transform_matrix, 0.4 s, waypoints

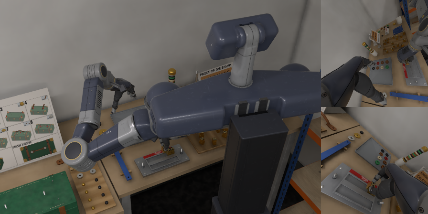R 349 147 873, 0 -1 -100, 98 21 0, 3, tips 15 35 125, 15 60 126, 7 45 63, -10 42 56, -22 42 51. L 403 302 1106, 0 0 -100, -63 78 0, 96, tips 15 12 123, 21 -106 124, 4 -106 125, -13 -107 122, -28 -104 102. Base. Camera -804 438 2147, 73 -17 -66, -23 -97 0
right matrix: -0.212 0.977 0.002 0.349 0.977 0.212 -0.008 0.147 -0.009 0.000 -1.000 0.873; gripper: 0.003; thumb: 0.015 0.035 0.125; index: 0.015 0.060 0.126; middle: 0.007 0.045 0.063; ring: -0.010 0.042 0.056; little: -0.022 0.042 0.051
left matrix: -0.780 -0.626 -0.005 0.403 -0.626 0.780 -0.002 0.302 0.005 0.002 -1.000 1.106; gripper: 0.096; thumb: 0.015 0.012 0.123; index: 0.021 -0.106 0.124; middle: 0.004 -0.106 0.125; ring: -0.013 -0.107 0.122; little: -0.028 -0.104 0.102
base: 0.000 0.000 0.000

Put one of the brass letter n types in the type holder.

right matrix: -0.212 0.977 0.002 0.348 0.977 0.212 -0.002 0.144 -0.002 0.002 -1.000 0.852; gripper: 0.000; thumb: 0.016 0.050 0.120; index: 0.018 0.046 0.121; little: -0.021 0.041 0.051
left matrix: -0.780 -0.626 -0.005 0.403 -0.626 0.780 -0.001 0.300 0.004 0.002 -1.000 1.106
